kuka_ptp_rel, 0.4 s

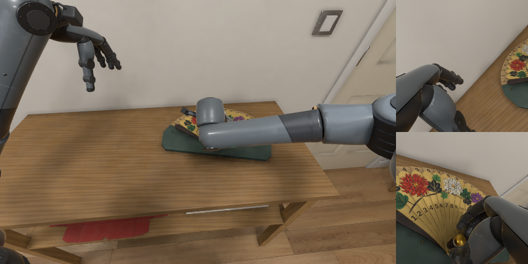R joints 88 36 -96 104 54 -82 123, 587 6 78, 0 4 -100, 88 -47 -2, 33, tips 17 22 123, 26 72 124, 6 71 125, -13 40 66. L joints 35 63 6 125 65 -109 38, 515 319 345, 0 0 -100, -100 0 0, 96, tips 17 13 122, 29 -106 123, 6 -107 125, -18 -107 121. Torso joints 624. Base. Head 8 45. Camera 130 11 561, 70 10 -71, 14 -99 0

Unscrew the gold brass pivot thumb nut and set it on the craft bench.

R: PTP_REL {A1 -3.59, A2 -5.60, A3 3.80, A4 -6.55, A5 2.93, A6 -9.13, A7 9.41}
R: GRIP(33.1)
L: PTP_REL {A1 -2.17, A2 -0.82, A3 0.23, A4 1.10, A5 -1.36, A6 0.86, A7 -0.20}
SET_torso({t1 12.2})
